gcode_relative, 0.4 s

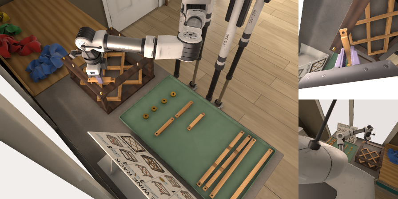R 786 -64 199, 0 0 -100, -71 -71 0, 15. Base. Camera 1024 527 934, -35 -41 -84, -72 70 -4

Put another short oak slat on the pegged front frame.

G91 G1 X0.8 Y-0.9 Z-2.8 A0.0 B0.0 C0.0 S0.4
